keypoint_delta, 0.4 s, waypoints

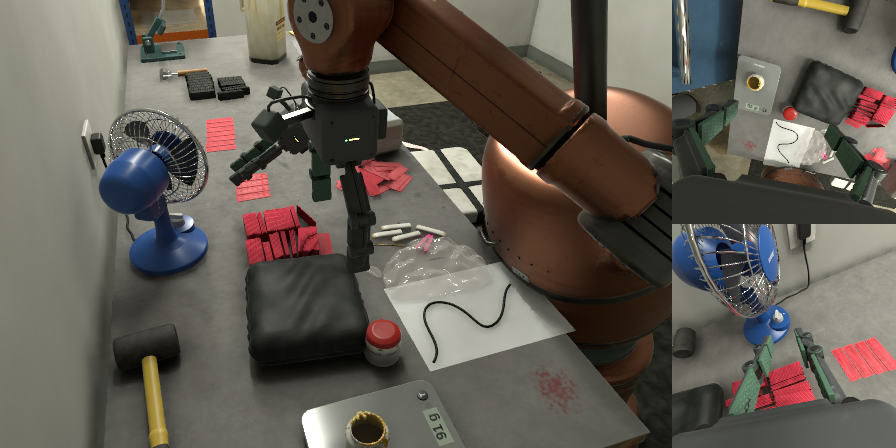R -206 573 955, -79 60 -9, -13 -1 99, 39. L 2 393 506, 0 100 0, -29 0 96, 138. Camera 727, 0 60 80, 100 0 0

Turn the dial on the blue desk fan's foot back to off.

R464582481467450514473451489 L500500500
